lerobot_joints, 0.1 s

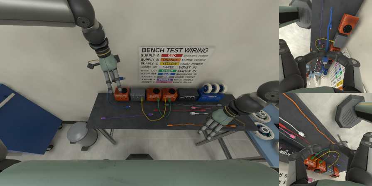R joints 97 94 -103 129 -77 2 -20, 345 -399 163, 5 17 -98, -82 58 6, 15, tips 0 -17 129, 23 100 131, 0 16 131, -23 96 135. L joints 132 32 -121 106 -63 36 -6, 510 124 353, -3 -18 -98, 99 15 -5, 0, tips 0 11 128, 23 -101 131, 0 -6 130, -23 -104 128. Torso joints 847. Base. Head 0 51. Camera 131 -1 708, 63 0 -78, 0 -100 0
{"right_j1.pos": 96.6, "right_j2.pos": 93.9, "right_j3.pos": -103.0, "right_j4.pos": 128.7, "right_j5.pos": -77.2, "right_j6.pos": 2.0, "right_j7.pos": -19.9, "right_grip.pos": 12, "right_thumb_x.pos": 0.0, "right_thumb_y.pos": -17.2, "right_thumb_z.pos": 128.7, "right_index_x.pos": 23.0, "right_index_y.pos": 100.1, "right_index_z.pos": 131.4, "right_middle_x.pos": 0.0, "right_middle_y.pos": 15.6, "right_middle_z.pos": 130.5, "right_ring_x.pos": -23.0, "right_ring_y.pos": 95.7, "right_ring_z.pos": 135.1, "left_j1.pos": 132.0, "left_j2.pos": 31.8, "left_j3.pos": -120.7, "left_j4.pos": 106.2, "left_j5.pos": -62.8, "left_j6.pos": 36.2, "left_j7.pos": -5.7, "left_grip.pos": 0, "left_thumb_x.pos": 0.0, "left_thumb_y.pos": 10.7, "left_thumb_z.pos": 128.2, "left_index_x.pos": 23.0, "left_index_y.pos": -101.0, "left_index_z.pos": 130.7, "left_middle_x.pos": 0.0, "left_middle_y.pos": -5.6, "left_middle_z.pos": 129.7, "left_ring_x.pos": -23.0, "left_ring_y.pos": -103.6, "left_ring_z.pos": 127.8, "t1.pos": 846.8, "forward.pos": 0.0, "left.pos": 0.0, "turn_left.pos": 0.0, "pan.pos": 0.1, "tilt.pos": 51.0}

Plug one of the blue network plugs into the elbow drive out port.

{"right_j1.pos": 96.6, "right_j2.pos": 93.9, "right_j3.pos": -103.0, "right_j4.pos": 128.7, "right_j5.pos": -77.2, "right_j6.pos": 2.0, "right_j7.pos": -20.0, "right_grip.pos": 12, "right_thumb_x.pos": 0.0, "right_thumb_y.pos": -17.1, "right_thumb_z.pos": 129.5, "right_index_x.pos": 23.0, "right_index_y.pos": 103.0, "right_index_z.pos": 128.6, "right_middle_x.pos": 0.0, "right_middle_y.pos": 16.0, "right_middle_z.pos": 130.9, "right_ring_x.pos": -23.0, "right_ring_y.pos": 99.7, "right_ring_z.pos": 131.5, "left_j1.pos": 125.3, "left_j2.pos": 29.3, "left_j3.pos": -119.4, "left_j4.pos": 106.5, "left_j5.pos": -59.6, "left_j6.pos": 29.3, "left_j7.pos": 1.7, "left_grip.pos": 0, "left_thumb_x.pos": 0.0, "left_thumb_y.pos": 2.7, "left_thumb_z.pos": 123.5, "left_index_x.pos": 23.0, "left_index_y.pos": -101.5, "left_index_z.pos": 130.2, "left_middle_x.pos": 0.0, "left_middle_y.pos": 7.1, "left_middle_z.pos": 120.4, "left_ring_x.pos": -23.0, "left_ring_y.pos": -103.6, "left_ring_z.pos": 127.7, "t1.pos": 846.8, "forward.pos": 0.0, "left.pos": 0.0, "turn_left.pos": 0.0, "pan.pos": 0.2, "tilt.pos": 50.9}
